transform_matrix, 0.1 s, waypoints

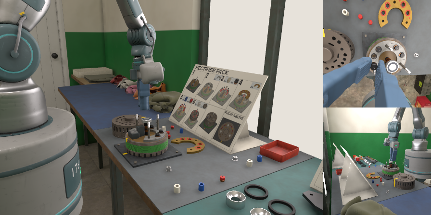R 361 257 151, 2 -11 -99, 14 -98 11, 14. Camera 328 -632 399, 10 96 -27, 99 -11 0
matrix: 0.990 0.139 0.018 0.361 0.141 -0.984 -0.106 0.257 0.003 0.108 -0.994 0.151; gripper: 0.014

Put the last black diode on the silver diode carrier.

matrix: 0.990 0.141 0.017 0.359 0.142 -0.984 -0.109 0.253 0.001 0.110 -0.994 0.145; gripper: 0.011
